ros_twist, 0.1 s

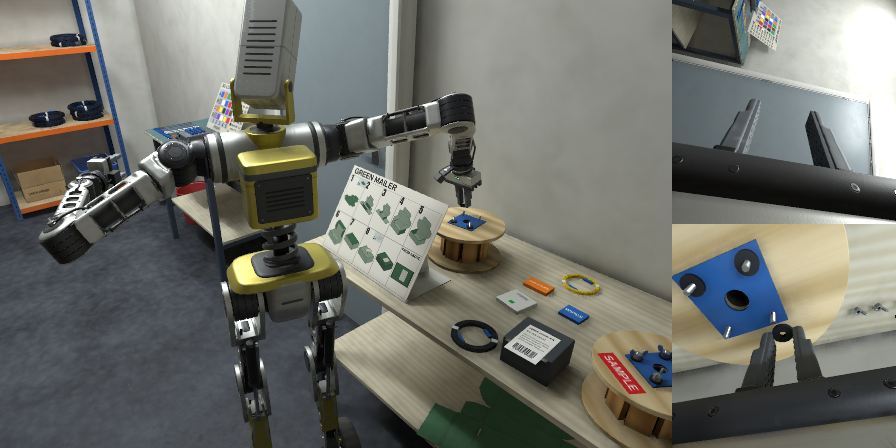R 71 -639 968, 7 -23 -97, 95 31 0, 20. L 419 394 1129, 91 -41 0, 0 0 100, 50. Base. Camera -1119 223 1620, 84 -29 -46, -34 -94 -2

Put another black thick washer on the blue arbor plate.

right_twist: {linear: {x: -0.029, y: 0.008, z: -0.022}, angular: {x: 0.00, y: 0.00, z: 0.00}}
right_gripper: {position: 0.000}
left_twist: {linear: {x: 0.000, y: 0.000, z: 0.000}, angular: {x: 0.00, y: 0.00, z: 0.00}}
left_gripper: {position: 0.050}
cmd_vel: {linear: {x: 0.000, y: 0.000}, angular: {z: 0.00}}
